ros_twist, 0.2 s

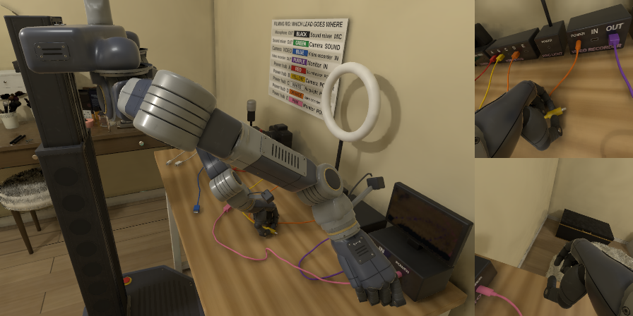R 508 -606 103, 37 1 -93, 0 -100 0, 11, tips 17 29 106, 17 65 108, 6 43 74, -10 40 66, -22 39 59. L 429 -271 -4, 18 -23 -96, -80 -60 0, 2, tips 17 -34 106, 19 -57 108, 7 -44 66, -10 -41 58, -21 -41 53. Base. Camera 131 -900 567, 27 87 -43, 96 -29 0

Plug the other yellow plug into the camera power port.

right_twist: {linear: {x: 0.000, y: 0.000, z: 0.000}, angular: {x: 0.00, y: 0.00, z: 0.00}}
right_gripper: {position: 0.011}
right_thumb: {thumb_x: 0.000, thumb_y: 0.000, thumb_z: 0.000}
right_index: {index_x: 0.000, index_y: 0.000, index_z: 0.000}
right_middle: {middle_x: 0.000, middle_y: 0.000, middle_z: 0.000}
right_ring: {ring_x: 0.000, ring_y: 0.000, ring_z: 0.000}
right_little: {little_x: 0.000, little_y: 0.000, little_z: 0.000}
left_twist: {linear: {x: -0.001, y: 0.000, z: 0.031}, angular: {x: 0.00, y: 0.00, z: 0.00}}
left_gripper: {position: 0.000}
left_thumb: {thumb_x: 0.004, thumb_y: -0.030, thumb_z: -0.015}
left_index: {index_x: 0.004, index_y: 0.023, index_z: -0.010}
left_middle: {middle_x: 0.000, middle_y: -0.005, middle_z: -0.002}
left_ring: {ring_x: 0.000, ring_y: 0.000, ring_z: 0.000}
left_little: {little_x: 0.000, little_y: 0.000, little_z: 0.000}
cmd_vel: {linear: {x: 0.000, y: 0.000}, angular: {z: 0.00}}
